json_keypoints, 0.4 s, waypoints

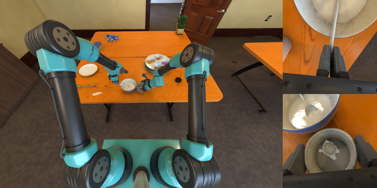R 624 5 40, 25 78 -58, 95 -31 0, 89. L 609 217 106, 0 -5 -100, -99 -14 1, 6. Camera 42 0 750, 57 0 -82, 0 -100 0
{"right": {"points": [593.8, -87.9, 108.9, 572.2, 22.1, 39.6, 676.0, -11.7, 39.6]}, "left": {"points": [608.9, 222.1, 225.8, 596.1, 214.8, 106.0, 621.6, 218.4, 105.9]}}

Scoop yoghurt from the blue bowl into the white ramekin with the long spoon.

{"right": {"points": [593.7, -88.1, 109.3, 576.7, 20.4, 40.0, 671.3, -10.3, 40.1]}, "left": {"points": [604.7, 253.8, 245.5, 597.5, 225.7, 128.6, 617.3, 228.5, 128.5]}}
